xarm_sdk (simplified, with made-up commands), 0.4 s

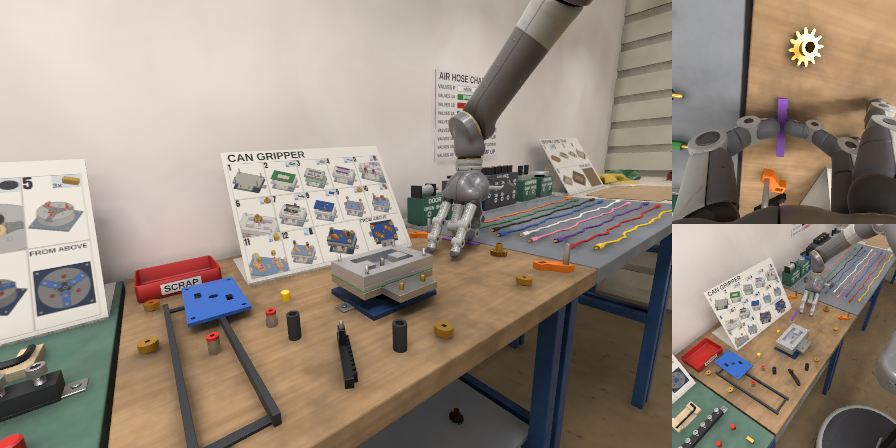R 631 -301 14, -1 4 -100, -20 98 4, 5, tips 0 -17 158, 30 111 168, 0 10 160, -30 107 170. Base. Camera 153 340 241, 85 -48 -22, -50 -86 -6
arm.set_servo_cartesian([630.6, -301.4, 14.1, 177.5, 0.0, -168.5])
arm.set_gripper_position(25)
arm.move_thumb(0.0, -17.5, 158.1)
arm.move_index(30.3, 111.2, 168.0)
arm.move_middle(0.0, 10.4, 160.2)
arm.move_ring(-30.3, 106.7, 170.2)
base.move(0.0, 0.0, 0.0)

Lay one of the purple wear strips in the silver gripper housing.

arm.set_servo_cartesian([617.4, -242.2, 64.4, 174.9, -0.5, -185.8])
arm.set_gripper_position(0)
arm.move_thumb(0.0, -14.4, 156.7)
arm.move_index(30.3, 109.9, 168.3)
arm.move_middle(0.0, 5.8, 157.9)
arm.move_ring(-30.3, 100.8, 173.1)
